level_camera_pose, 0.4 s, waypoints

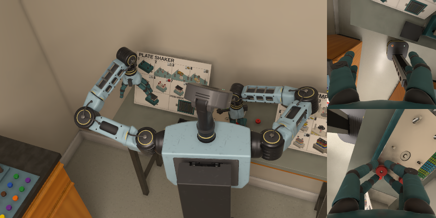R 166 1533 1219, 0 100 -1, -11 1 99, 11, tips 18 -14 131, 19 14 131, -19 13 131, -19 -13 131. L -288 1294 1255, 0 100 0, 99 0 -13, 112, tips 19 66 131, 19 -66 131, -19 -66 131, -19 66 131. Base. Camera 1638, -9 75 66, 99 12 0
R542883555500600499489501599011t500500500i500500500m500500500r500500500 L428823564500600500599500487112t500500500i500500500m500500500r500500500 B500500500

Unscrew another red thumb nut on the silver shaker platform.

R542883555500600500581500559012t500500499m500501499
